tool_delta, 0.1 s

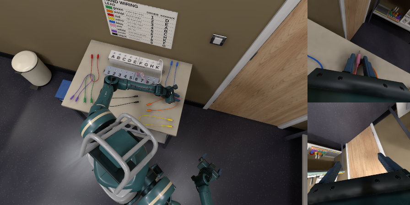R 387 1245 91, 52 71 48, -68 0 73, 110. L 214 1326 538, 71 70 4, 5 0 -100, 24. Base. Camera 1344, 3 93 35, 100 -3 0

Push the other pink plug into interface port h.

L499500499500500500476 B500500500
